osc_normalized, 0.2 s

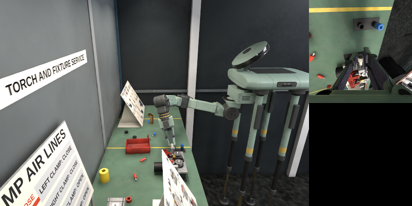R 688 359 97, -24 31 -92, -97 2 26, 17. Base. Camera 784 1391 730, 0 -94 -35, -100 0 -1

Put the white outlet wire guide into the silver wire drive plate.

[-0.001, 0.001, 0.010, 0.014, -0.002, 0.000, 0.85, 0.000, 0.000, 0.000]
